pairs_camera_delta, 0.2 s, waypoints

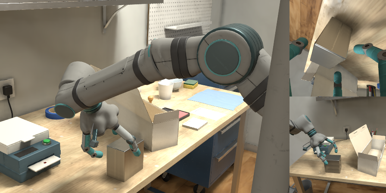R -99 150 1106, 27 68 68, -83 -20 52, 110, tips 0 -87 179, 46 27 179, -46 27 179. Camera 598, 4 -95 -31

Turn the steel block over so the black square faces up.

position x=+3 y=+23 z=+11 rotation rx=+8.9 ry=+2.1 rz=-5.2 grip=+1 thumb thumb_x=+0 thumb_y=+0 thumb_z=+0 index index_x=+0 index_y=+0 index_z=+0 middle middle_x=+0 middle_y=+0 middle_z=+0
